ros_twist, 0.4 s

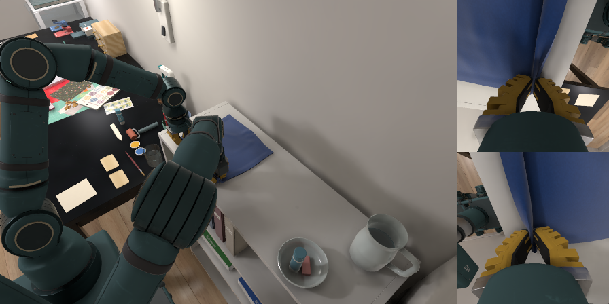R 517 86 16, 5 0 -100, 100 -1 5, 3. L 520 281 16, 5 0 -100, -100 2 -5, 2. Camera 250 -358 689, 39 55 -74, 80 -60 -2

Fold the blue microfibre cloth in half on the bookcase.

right_twist: {linear: {x: -0.105, y: -0.001, z: 0.038}, angular: {x: 0.01, y: 0.00, z: 0.00}}
right_gripper: {position: 0.003}
left_twist: {linear: {x: -0.104, y: -0.001, z: 0.039}, angular: {x: 0.00, y: 0.00, z: 0.00}}
left_gripper: {position: 0.002}
